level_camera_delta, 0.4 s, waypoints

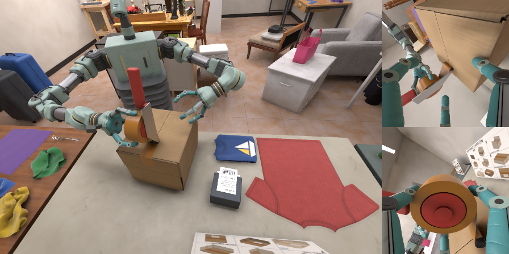R -207 404 412, 96 0 -27, 0 100 0, 99, tips 0 -60 146, 50 26 146, -50 26 146. L -62 459 543, -86 45 -25, 43 89 12, 111, tips 0 64 147, 55 -32 146, -54 -31 147. Base. Camera 1561, -5 71 70, 100 7 0

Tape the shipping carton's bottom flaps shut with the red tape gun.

R506499519495500501485t500534496i468472490m532479493 L501506500501500500514t500520495i500500500m500500500 B500500500
